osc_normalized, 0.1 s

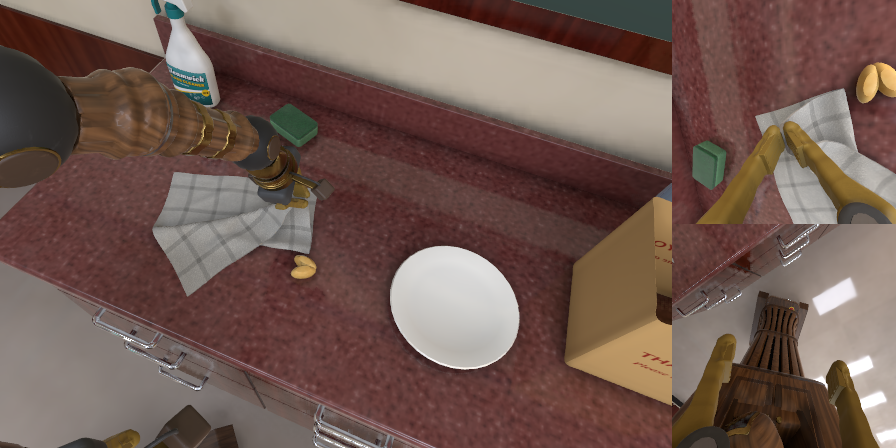R 299 19 1143, 0 -1 -100, 0 -100 1, 100. L 588 395 964, 35 13 -93, -52 -79 -31, 1. Camera 443 -20 1574, 25 47 -85, 92 -39 6

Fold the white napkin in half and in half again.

[0.000, 0.000, 0.000, 0.000, 0.000, 0.000, -1.00, 0.000, 0.000, 0.000, 0.000, 0.000, 0.000, 0.99]
